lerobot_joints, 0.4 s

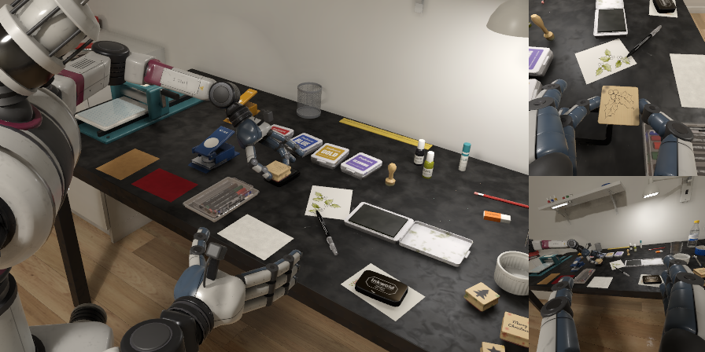R joints 140 94 62 128 -10 -26 11, 561 -231 273, 50 86 -7, 86 -51 -10, 126, tips 0 -75 145, 23 74 147, 0 74 147, -23 74 147. L joints 105 77 87 99 111 36 -130, 682 361 67, 54 -50 -68, -73 -68 -7, 49, tips 0 38 145, 23 -78 145, 0 -29 146, -23 -79 145. Torso joints 84. Camera 522 -868 795, 9 85 -52, 99 -10 0
{"right_j1.pos": 139.7, "right_j2.pos": 93.8, "right_j3.pos": 61.7, "right_j4.pos": 127.6, "right_j5.pos": -9.6, "right_j6.pos": -25.7, "right_j7.pos": 11.2, "right_grip.pos": 100, "right_thumb_x.pos": 0.0, "right_thumb_y.pos": -75.3, "right_thumb_z.pos": 145.1, "right_index_x.pos": 23.0, "right_index_y.pos": 73.6, "right_index_z.pos": 146.7, "right_middle_x.pos": 0.0, "right_middle_y.pos": 73.6, "right_middle_z.pos": 146.7, "right_ring_x.pos": -23.0, "right_ring_y.pos": 73.6, "right_ring_z.pos": 146.7, "left_j1.pos": 104.7, "left_j2.pos": 77.1, "left_j3.pos": 87.5, "left_j4.pos": 99.4, "left_j5.pos": 111.2, "left_j6.pos": 36.1, "left_j7.pos": -130.4, "left_grip.pos": 39, "left_thumb_x.pos": 0.0, "left_thumb_y.pos": 37.9, "left_thumb_z.pos": 144.9, "left_index_x.pos": 23.0, "left_index_y.pos": -77.8, "left_index_z.pos": 144.6, "left_middle_x.pos": 0.0, "left_middle_y.pos": -28.8, "left_middle_z.pos": 146.3, "left_ring_x.pos": -23.0, "left_ring_y.pos": -78.8, "left_ring_z.pos": 144.6, "t1.pos": 84.0}

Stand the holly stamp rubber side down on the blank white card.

{"right_j1.pos": 139.7, "right_j2.pos": 93.8, "right_j3.pos": 61.7, "right_j4.pos": 127.7, "right_j5.pos": -9.7, "right_j6.pos": -25.7, "right_j7.pos": 11.3, "right_grip.pos": 100, "right_thumb_x.pos": 0.0, "right_thumb_y.pos": -75.3, "right_thumb_z.pos": 145.1, "right_index_x.pos": 23.0, "right_index_y.pos": 73.6, "right_index_z.pos": 146.8, "right_middle_x.pos": 0.0, "right_middle_y.pos": 73.6, "right_middle_z.pos": 146.8, "right_ring_x.pos": -23.0, "right_ring_y.pos": 73.6, "right_ring_z.pos": 146.8, "left_j1.pos": 104.9, "left_j2.pos": 76.3, "left_j3.pos": 86.7, "left_j4.pos": 115.6, "left_j5.pos": 86.9, "left_j6.pos": 32.8, "left_j7.pos": -101.1, "left_grip.pos": 27, "left_thumb_x.pos": 0.0, "left_thumb_y.pos": 29.0, "left_thumb_z.pos": 144.0, "left_index_x.pos": 23.0, "left_index_y.pos": -77.8, "left_index_z.pos": 144.5, "left_middle_x.pos": 0.0, "left_middle_y.pos": -15.8, "left_middle_z.pos": 143.2, "left_ring_x.pos": -23.0, "left_ring_y.pos": -78.7, "left_ring_z.pos": 144.6, "t1.pos": 84.0}
